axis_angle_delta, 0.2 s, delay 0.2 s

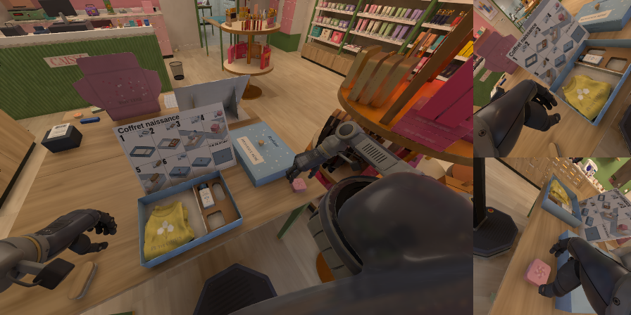R 318 -432 72, 0 0 -100, 28 96 0, 72, tips 15 3 125, 24 90 125, 6 90 125, -10 40 66, -21 39 60. L 339 208 193, 0 0 -100, -90 44 0, 15, tips 15 -32 125, 21 -62 125, 4 -62 126, -13 -62 122, -28 -64 109. Base. Head -26 49. Camera 102 -35 617, 59 -29 -75, -44 -90 0

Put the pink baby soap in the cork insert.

right position: -0.1 0.0 -2.5; rotation: 0.06 0.11 0.99 0.5; thumb: 0.0 -0.1 0.0; index: 0.0 -0.1 0.0; middle: 0.0 0.0 0.0; ring: 0.0 0.0 0.0; little: 0.0 -0.1 0.1
left position: 0.0 0.0 0.0; rotation: -1.00 0.05 0.00 0.1; gripper: 1.5; thumb: 0.0 0.0 0.0; index: 0.0 0.1 0.1; middle: 0.0 0.0 0.0; little: 0.0 0.0 0.0
base: 0.0 0.0 0.0
